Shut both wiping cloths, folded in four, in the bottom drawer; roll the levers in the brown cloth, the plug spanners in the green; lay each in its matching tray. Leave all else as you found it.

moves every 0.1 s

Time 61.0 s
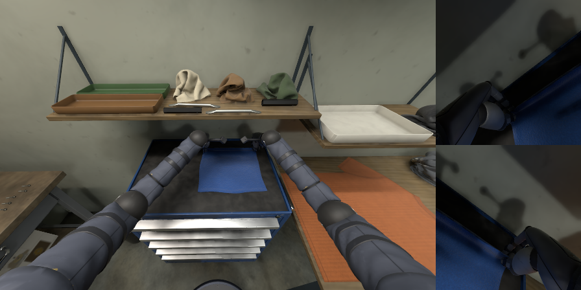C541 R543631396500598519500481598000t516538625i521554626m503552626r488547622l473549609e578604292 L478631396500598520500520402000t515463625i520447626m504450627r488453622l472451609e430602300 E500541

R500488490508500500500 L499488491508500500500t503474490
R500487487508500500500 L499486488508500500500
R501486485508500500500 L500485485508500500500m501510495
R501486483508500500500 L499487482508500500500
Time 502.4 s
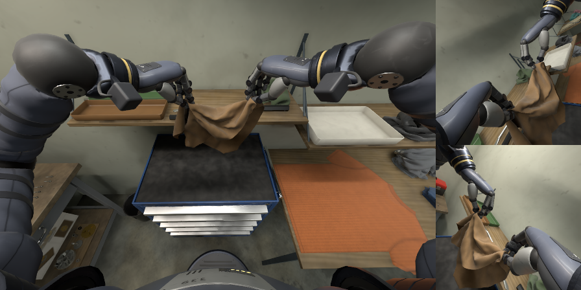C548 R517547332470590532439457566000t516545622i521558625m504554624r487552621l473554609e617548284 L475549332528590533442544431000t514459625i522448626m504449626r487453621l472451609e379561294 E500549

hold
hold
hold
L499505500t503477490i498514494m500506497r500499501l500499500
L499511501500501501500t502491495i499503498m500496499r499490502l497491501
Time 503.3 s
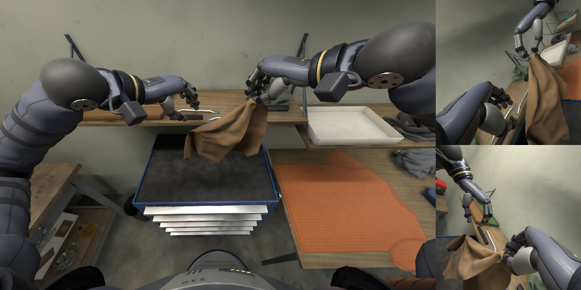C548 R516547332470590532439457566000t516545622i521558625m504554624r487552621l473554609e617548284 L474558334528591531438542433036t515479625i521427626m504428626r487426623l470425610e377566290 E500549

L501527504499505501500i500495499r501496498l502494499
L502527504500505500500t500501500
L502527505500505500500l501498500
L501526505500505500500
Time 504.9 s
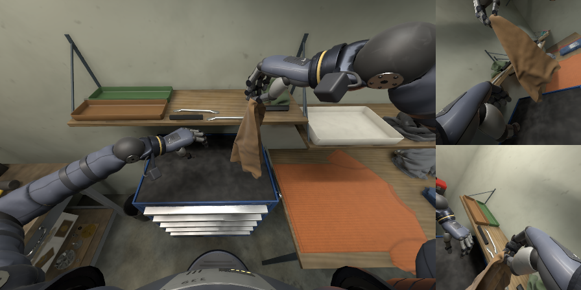C548 R517547332470590532439457566000t516545622i521558625m504554624r487552621l473554609e617548283 L476602336543586529428551453047t515484624i521422625m504423625r488422621l472420609e371585270 E500549

L500507498
hold
hold
hold
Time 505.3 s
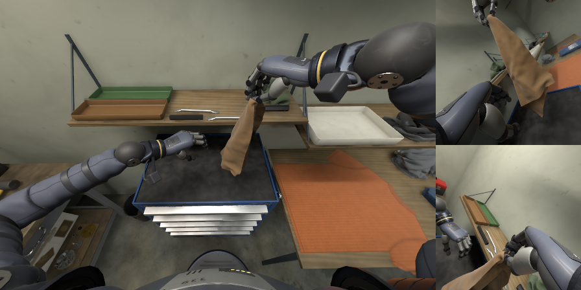C548 R517547332470590532439457566000t516545622i521558625m504554624r487552621l473554609e617548284 L476604335544585529428553454047t515484624i521422625m504423625r488422621l472420609e370585269 E500549

hold
hold
hold
hold
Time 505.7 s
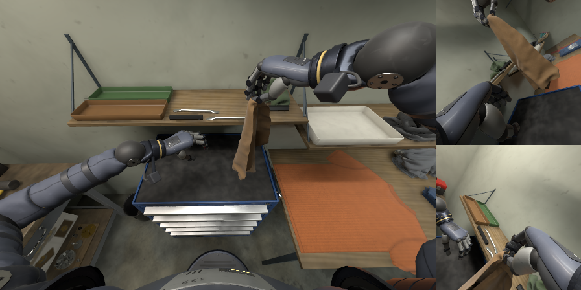C548 R517547332470590532439457566000t516545622i521558625m504554624r487552621l473554609e617548284 L476604335544585529428553454047t515484624i521422625m504423625r488422621l472420609e370585269 E500549

hold
hold
hold
hold
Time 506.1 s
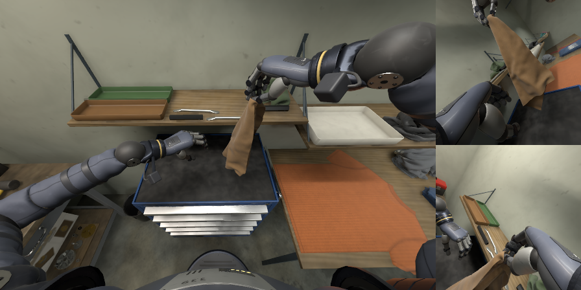C548 R517547332470590532439457566000t516545622i521558625m504554624r487552621l473554609e617548283 L476604335544585529428553454047t515484624i521422625m504423625r488422621l472420609e370585269 E500549

hold
hold
hold
hold
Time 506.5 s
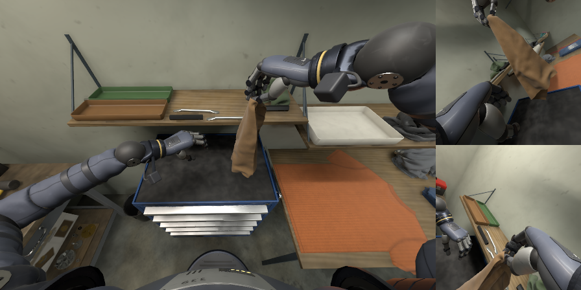C548 R517547332470590532439457566000t516545622i521558625m504554624r487552621l473554609e617548284 L476604335544585529428553454047t515484624i521422625m504423625r488422621l472420609e370585269 E500549

hold
hold
hold
L501500500
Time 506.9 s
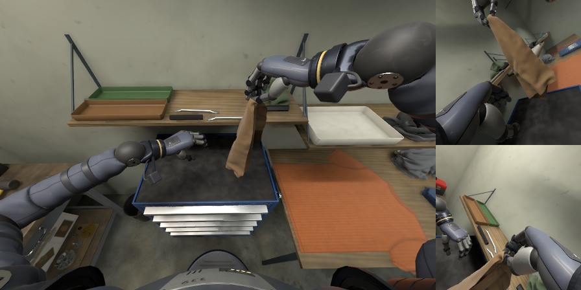C548 R517547332470590532439457566000t516545622i521558625m504554624r487552621l473554609e617548284 L476604335544585529428553454047t515484624i521422625m504423625r488422621l472420609e370585269 E500549

hold
hold
hold
hold
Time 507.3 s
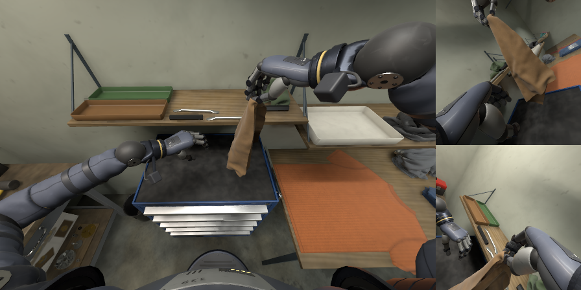C548 R517547332470590532439457566000t516545622i521558625m504554624r487552621l473554609e617548283 L476604335544585529428553454047t515484624i521422625m504423625r488422621l472420609e371586269 E500549

hold
hold
hold
hold
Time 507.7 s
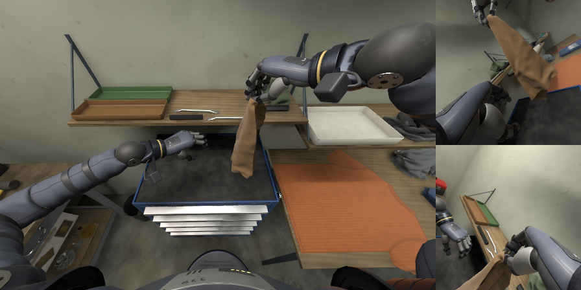C548 R517547332470590532439457566000t516545622i521558625m504554624r487552621l473554609e617548284 L476604335544585529428553454047t515484624i521422625m504423625r488422621l472420609e371586269 E500549

hold
hold
hold
hold
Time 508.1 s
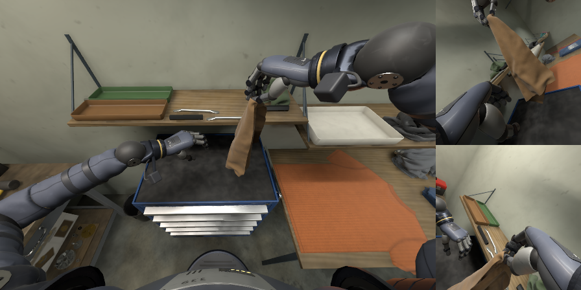C548 R517547332470590532439457566000t516545622i521558625m504554624r487552621l473554609e617548284 L476604335544585529428553454047t515484624i521422625m504423625r488422621l472420609e371586269 E500549

hold
hold
hold
hold
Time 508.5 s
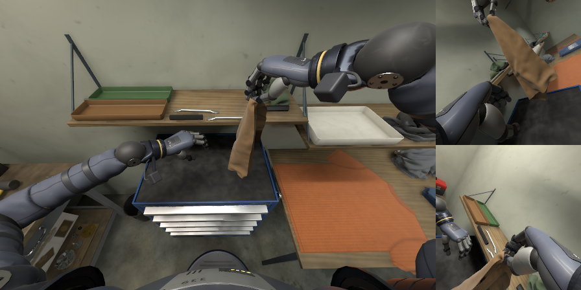C548 R517547332470590532439457566000t516545622i521558625m504554624r487552621l473554609e617548284 L476604335544585529428553454047t515484624i521422625m504423625r488422621l472420609e371586269 E500549

hold
hold
hold
hold
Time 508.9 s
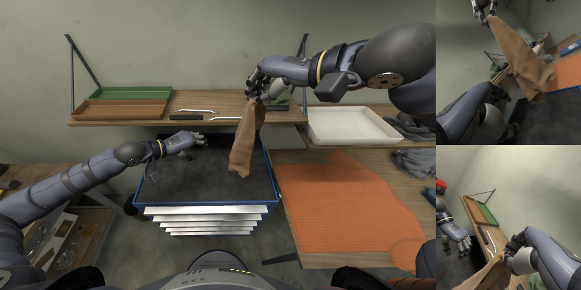C548 R517547332470590532439457566000t516545622i521558625m504554624r487552621l473554609e617548284 L476604335544585529428553454047t515484624i521422625m504423625r488422621l472420609e371586269 E500549

hold
hold
hold
hold
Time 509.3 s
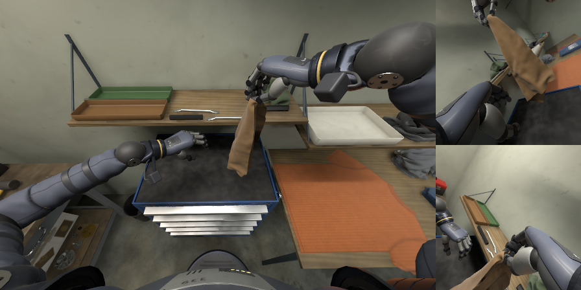C548 R517547332470590532439457566000t516545622i521558625m504554624r487552621l473554609e617548284 L476604335544585529428553454047t515484624i521422625m504423625r488422621l472420609e371586269 E500549

hold
hold
hold
hold
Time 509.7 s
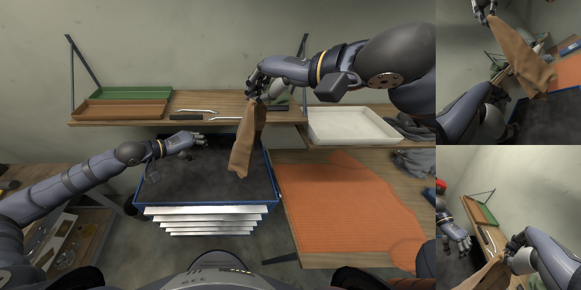C548 R517547332470590532439457566000t516545622i521558625m504554624r487552621l473554609e617548284 L476604335544585529428553454047t515484624i521422625m504423625r488422621l472420609e371586269 E500549

hold
hold
hold
hold
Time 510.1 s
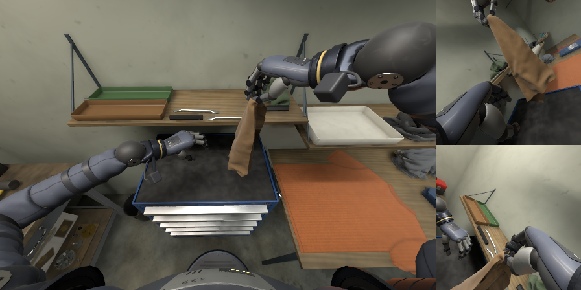C548 R517547332470590532439457566000t516545622i521558625m504554624r487552621l473554609e617548284 L476604335544585529428553454047t515484624i521422625m504423625r488422621l472420609e371586269 E500549

hold
hold
hold
hold
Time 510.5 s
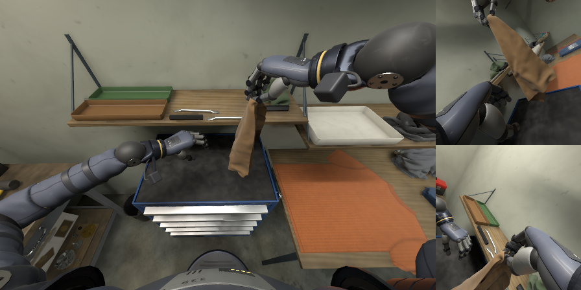C548 R517547332470590532439457566000t516545622i521558625m504554624r487552621l473554609e617548284 L476604335544585529428553454047t515484624i521422625m504423625r488422621l472420609e371586269 E500549

hold
hold
hold
hold
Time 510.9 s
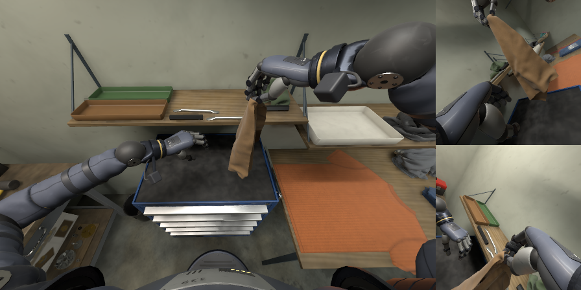C548 R517547332470590532439457566000t516545622i521558625m504554624r487552621l473554609e617548284 L476604335544585529428553454047t515484624i521422625m504423625r488422621l472420609e371586269 E500549

hold
hold
hold
hold
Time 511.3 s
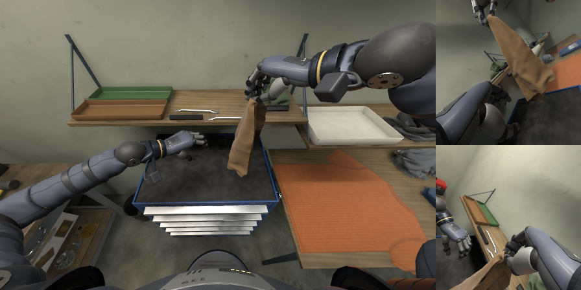C548 R517547332470590532439457566000t516545622i521558625m504554624r487552621l473554609e617548284 L476604335544585529428553454047t515484624i521422625m504423625r488422621l472420609e371586269 E500549

hold
hold
hold
hold
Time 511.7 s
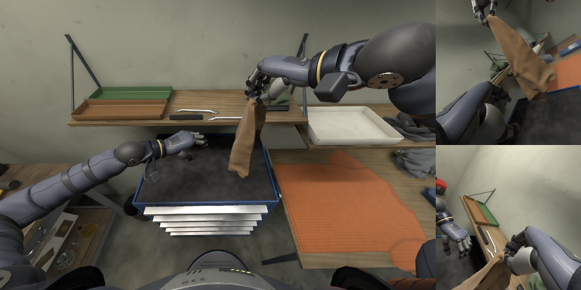C548 R517547332470590532439457566000t516545622i521558625m504554624r487552621l473554609e617548284 L476604335544585529428553454047t515484624i521422625m504423625r488422621l472420609e371586269 E500549

hold
hold
hold
hold
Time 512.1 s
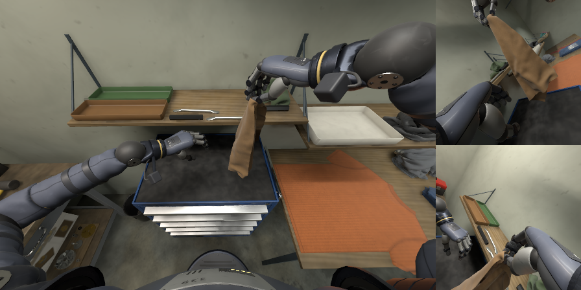C548 R517547332470590532439457566000t516545622i521558625m504554624r487552621l473554609e617548284 L476604335544585529428553454047t515484624i521422625m504423625r488422621l472420609e371586269 E500549

hold
hold
hold
hold
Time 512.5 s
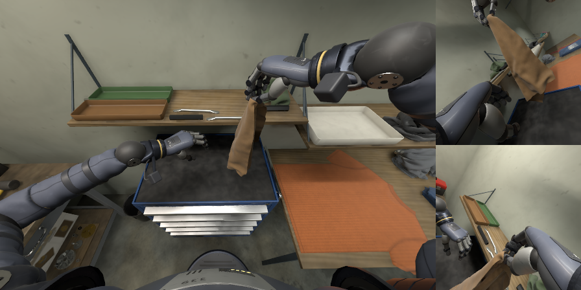C548 R517547332470590532439457566000t516545622i521558625m504554624r487552621l473554609e617548284 L476604335544585529428553454047t515484624i521422625m504423625r488422621l472420609e371586269 E500549

hold
hold
hold
hold
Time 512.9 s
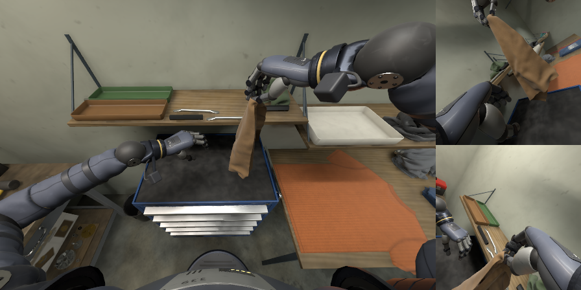C548 R517547332470590532439457566000t516545622i521558625m504554624r487552621l473554609e617548284 L476604335544585529428553454047t515484624i521422625m504423625r488422621l472420609e371586269 E500549

hold
hold
hold
hold
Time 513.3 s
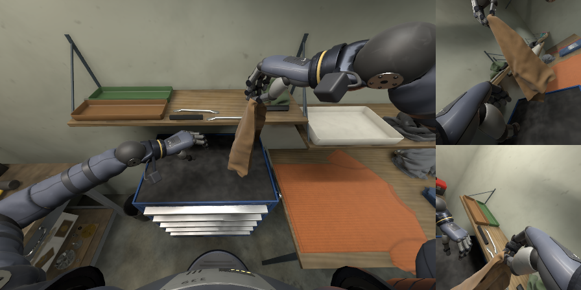C548 R517547332470590532439457566000t516545622i521558625m504554624r487552621l473554609e617548284 L476604335544585529428553454047t515484624i521422625m504423625r488422621l472420609e371586269 E500549

hold
hold
hold
hold
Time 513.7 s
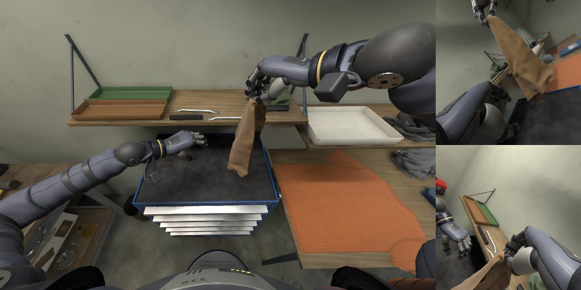C548 R517547332470590532439457566000t516545622i521558625m504554624r487552621l473554609e617548284 L476604335544585529428553454047t515484624i521422625m504423625r488422621l472420609e371586269 E500549

hold
hold
hold
hold
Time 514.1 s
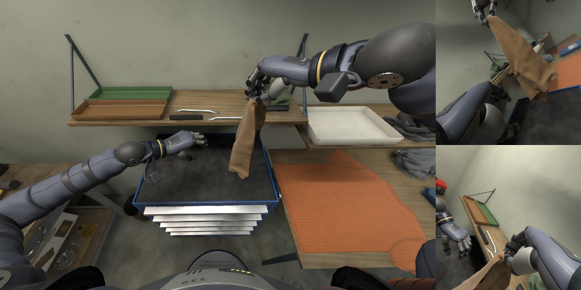C548 R517547332470590532439457566000t516545622i521558625m504554624r487552621l473554609e617548284 L476604335544585529428553454047t515484624i521422625m504423625r488422621l472420609e371586269 E500549

hold
hold
hold
hold
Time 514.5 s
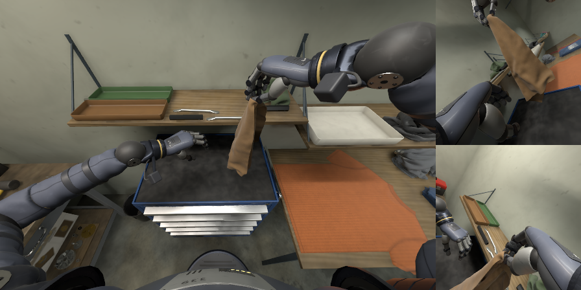C548 R517547332470590532439457566000t516545622i521558625m504554624r487552621l473554609e617548284 L476604335544585529428553454047t515484624i521422625m504423625r488422621l472420609e371586269 E500549

hold
hold
hold
hold
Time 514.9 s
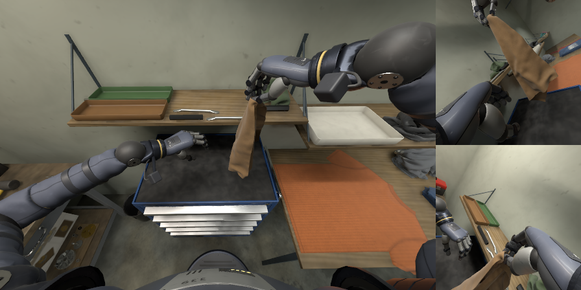C548 R517547332470590532439457566000t516545622i521558625m504554624r487552621l473554609e617548284 L476604335544585529428553454047t515484624i521422625m504423625r488422621l472420609e371586269 E500549

hold
hold
R500500500499502500500 L500501500499499499500
R500500500498505500500 L501501499499498497500
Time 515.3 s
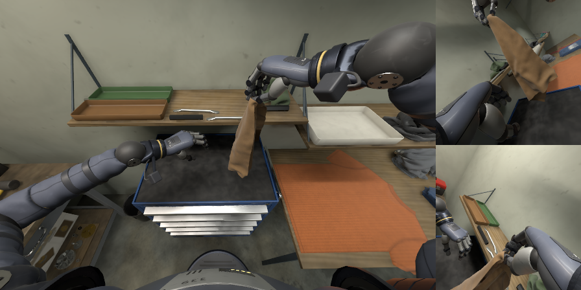C548 R517547332471590532440457567000t516545622i521558625m504554624r487552621l473554609e617548284 L476604335544585529429553454047t515484624i521422625m504423625r488422621l472420609e371586269 E500549

R501501501498507500500 L502502498498496495500
R501501501498508500500 L502502497498495494500
R501501501497510500500 L502502497498495493500
R501501501496511500500 L502503498498495492500
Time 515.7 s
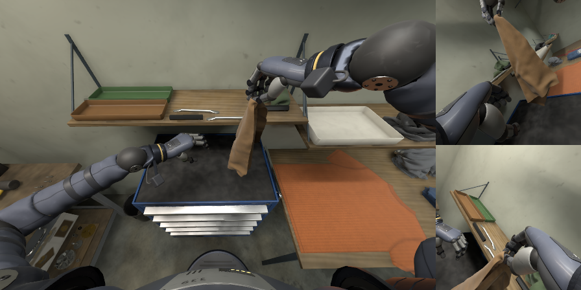C548 R517547333474591532449460576000t516545622i521558625m504554624r487552621l473554609e615546286 L477605334549582530437557448047t515484624i521422625m504423625r488422621l472420609e371590265 E500549

R501502501496512500500 L503504498497494492500
R500502502496512500500 L503504498497494492500
R500502502496511500500e491488508 L503503497498494492500
R501501501497511500500 L502503497498494492500
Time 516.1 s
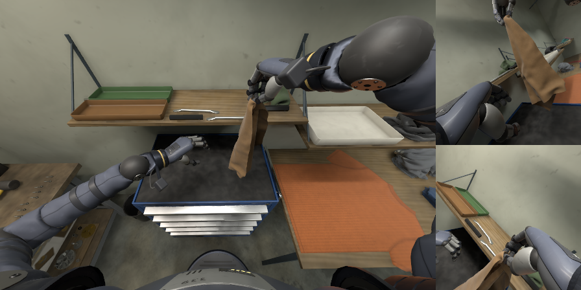C548 R518548333479593530463464586000t516545622i521558625m504554624r487552621l473554609e612543290 L479606333556577531449562440047t515484624i521422625m504423625r488422621l472420609e374598259 E500549

R501501501497512499500 L502503497497494492500
R501501501496512499500 L503503498497494492500
R501501502496511500500 L503503498497494492500
R500502503496511500500 L502503498498494492500
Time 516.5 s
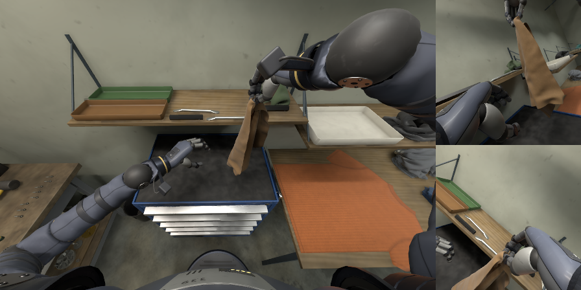C548 R518549334485595528478469593000t516545622i521558625m504554624r487552621l473554609e608539294 L480607333563571533462564433047t515484624i521422625m504423625r488422621l472420609e379606253 E500549

R501502502496512500500 L503503497498494492500
R501501501497512500500 L503503496497494492500
R501501501497511500500 L503503496497494492500
R501501502496511500500 L503503497498494493500
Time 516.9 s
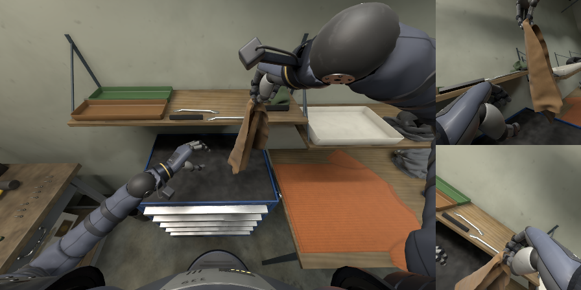C548 R519550335488596525493474596000t516545622i521558625m504554624r487552621l473554609e603536298 L481608331567565536475565429047t515484624i521422625m504423625r488422621l472420609e387615244 E500549

R501502502496512500500 L504503497498494493500
R501502502496512499500e489485505 L504503498497494492500
R500502502496511499500e491481502 L503504498497494492500
R500501501496511500500e492480500 L502503497498494492500
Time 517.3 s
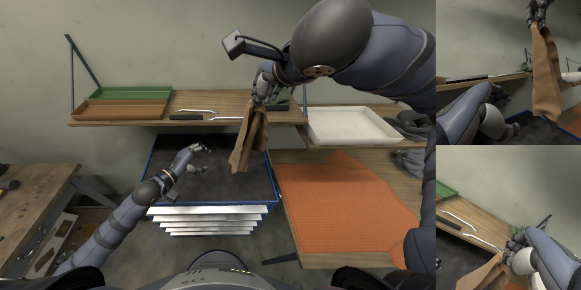C548 R519551335493598521511480597000t516545622i521558625m504554624r487552621l473554609e598530300 L483610331571558540490564424047t515484624i521422625m504423625r488422621l472420609e396621235 E500549

R501502501496512500500e492480499 L503503496498494492500
R502502501497512500500e492481499 L503503497497494492500
R501502502497511500500e491480498 L504503497497494492500
R501502502496511500500e491480498 L504504498497494492500
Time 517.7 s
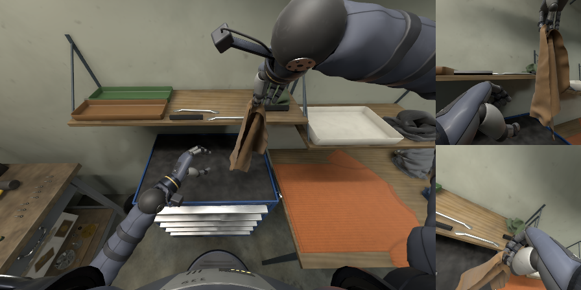C548 R520552336496599516528485595000t515545622i521558625m504554624r487552621l473554609e594522300 L484611329574550544505562421047t515484624i521422625m504423625r488422621l472420609e407626226 E500549

R501501502496512500500e490481498 L503504498498494492500
R501501502496512500500e490481497 L503504497498494492500
R501501502496511500500e490481496 L503504497497494492500
R501501501496511500500e490482496 L503503497497494492500
